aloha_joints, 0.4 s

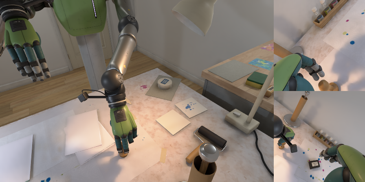R joints 58 33 -38 105 44 -97 33, 594 -171 332, 0 0 -100, 99 17 0, 96, tips 15 -12 123, 21 106 124, 4 106 125, -13 107 122, -28 104 102. L joints 66 -6 -72 27 38 -46 40, 752 -4 65, 0 -1 -100, -100 6 0, 33, tips 15 -22 124, 24 -70 125, 6 -70 125, -10 -40 66, -22 -39 60. Camera 1101 -39 539, -77 24 -59, 34 94 -7
[1.144, -0.097, -1.254, 0.469, 0.663, -0.801, 0.698, 0.34, 0.015, -0.022, 0.124, 0.024, -0.070, 0.125, 0.006, -0.070, 0.125, -0.010, -0.040, 0.066, -0.022, -0.039, 0.060, 1.020, 0.576, -0.658, 1.830, 0.771, -1.691, 0.578, 1.00, 0.015, -0.012, 0.123, 0.021, 0.106, 0.124, 0.004, 0.106, 0.125, -0.013, 0.107, 0.122, -0.028, 0.104, 0.102]

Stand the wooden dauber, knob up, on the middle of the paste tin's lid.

[1.146, -0.106, -1.274, 0.448, 0.681, -0.785, 0.697, 0.21, 0.015, -0.028, 0.124, 0.024, -0.062, 0.125, 0.006, -0.062, 0.125, -0.010, -0.040, 0.066, -0.021, -0.039, 0.060, 1.020, 0.576, -0.658, 1.830, 0.771, -1.690, 0.578, 1.00, 0.015, -0.012, 0.123, 0.021, 0.106, 0.124, 0.004, 0.106, 0.125, -0.013, 0.107, 0.122, -0.028, 0.104, 0.102]
